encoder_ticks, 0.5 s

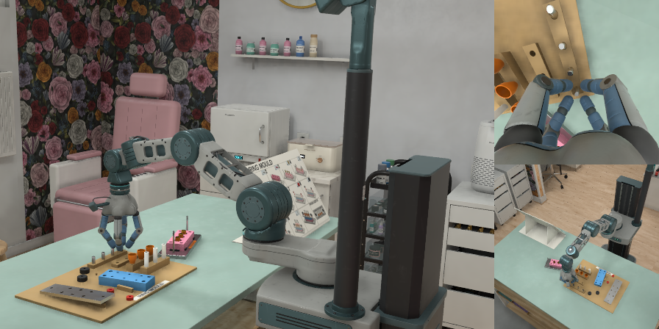R joints -7 10 54 58 1 68 54, 735 -7 895, -1 0 -100, 54 -84 0, 26, tips 0 -23 158, 23 0 157, 0 23 157, -22 0 157. Torso joints 592. Base. Camera -502 1385 1522, 49 -85 -20, -86 -50 3
1964,2166,2660,2709,2056,2826,2661,26,0,-23,158,23,0,157,0,23,157,-22,0,157,592,0,0,2048

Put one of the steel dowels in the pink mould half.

1963,2167,2662,2714,2056,2817,2661,19,0,-18,158,18,0,157,0,18,157,-18,0,157,592,0,0,2048
